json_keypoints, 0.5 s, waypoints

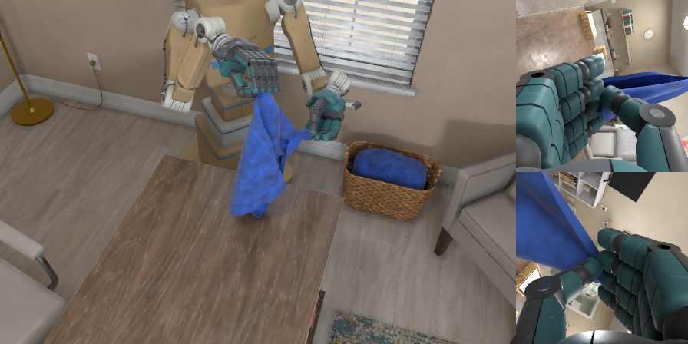R 756 -241 1303, 97 16 -20, 10 49 86, 0, tips 0 -13 180, 43 5 183, 14 5 183, -14 5 183, -43 5 183. L 754 -48 1056, 64 -76 -8, -13 -21 97, 0, tips 0 10 180, 43 -8 184, 14 -8 184, -14 -8 184, -43 -8 184. Camera 1728 -751 2145, -61 31 -73, 45 89 0
{"right": {"points": [640.2, -260.3, 1327.6, 755.1, -245.7, 1294.6, 757.1, -235.9, 1311.9], "thumb": [0.0, -13.2, 179.6], "index": [42.7, 5.2, 183.3], "middle": [14.2, 5.2, 183.3], "ring": [-14.2, 5.3, 183.4], "little": [-42.7, 5.2, 183.3]}, "left": {"points": [677.3, 43.3, 1065.5, 753.0, -50.4, 1066.0, 755.6, -46.2, 1046.6], "thumb": [0.0, 10.3, 180.2], "index": [42.7, -8.0, 183.7], "middle": [14.2, -8.0, 183.7], "ring": [-14.2, -8.1, 183.7], "little": [-42.7, -8.0, 183.7]}}

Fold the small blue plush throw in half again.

{"right": {"points": [675.4, -237.5, 1349.9, 791.3, -230.2, 1318.0, 792.6, -216.3, 1332.4], "thumb": [0.0, 10.0, 168.1], "index": [42.7, -4.6, 178.9], "middle": [14.2, -4.8, 179.1], "ring": [-14.2, -4.8, 179.1], "little": [-42.7, -4.6, 178.9]}, "left": {"points": [662.6, 14.9, 1027.6, 727.1, -86.7, 1031.9, 731.0, -83.1, 1012.6], "thumb": [0.0, -14.0, 167.4], "index": [42.7, 2.4, 179.2], "middle": [14.2, 2.5, 179.2], "ring": [-14.2, 2.4, 179.2], "little": [-42.7, 2.5, 179.2]}}
